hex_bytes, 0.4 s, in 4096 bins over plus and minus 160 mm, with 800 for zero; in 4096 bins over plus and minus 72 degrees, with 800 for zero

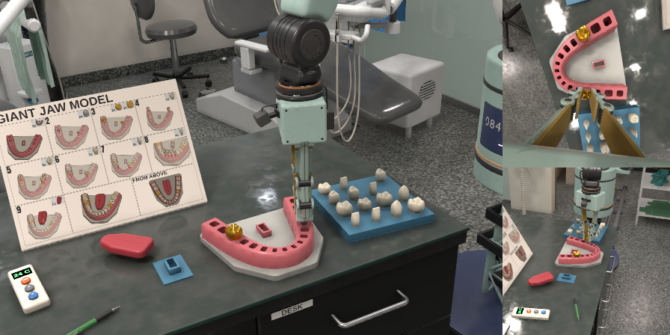R 66 604 1021, 0 100 0, -5 0 100, 20. Base. Camera 689, -3 45 89, 100 6 0

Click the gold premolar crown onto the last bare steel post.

801800884800800800FFF800800800
